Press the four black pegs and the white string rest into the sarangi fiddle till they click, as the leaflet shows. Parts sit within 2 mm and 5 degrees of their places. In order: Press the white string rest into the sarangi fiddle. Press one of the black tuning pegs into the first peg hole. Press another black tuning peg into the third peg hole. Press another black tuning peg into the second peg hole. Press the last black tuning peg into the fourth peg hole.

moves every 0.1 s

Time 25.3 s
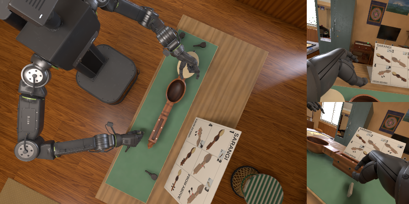C585 R484750233547583529587460473000t514531602i514547603m506537554r492533549l482533545e368710219 L539719295505558419402519508034t513492604i513427605m505463563r492467555l482468550e491751384

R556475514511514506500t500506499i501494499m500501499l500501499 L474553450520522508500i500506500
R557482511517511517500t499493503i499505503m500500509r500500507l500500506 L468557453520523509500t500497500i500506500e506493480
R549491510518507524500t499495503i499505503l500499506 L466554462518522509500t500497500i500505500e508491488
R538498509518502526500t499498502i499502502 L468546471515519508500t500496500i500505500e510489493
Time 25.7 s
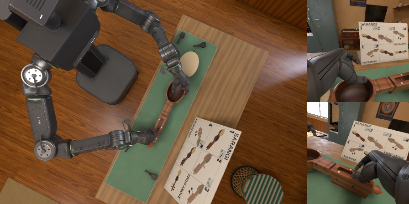C585 R501745236537584539588480457002t513528604i514549605m506537562r492533555l482533549e386714219 L529737280482573434406507533026t513488604i513435605m505463563r492467555l482468550e493749378

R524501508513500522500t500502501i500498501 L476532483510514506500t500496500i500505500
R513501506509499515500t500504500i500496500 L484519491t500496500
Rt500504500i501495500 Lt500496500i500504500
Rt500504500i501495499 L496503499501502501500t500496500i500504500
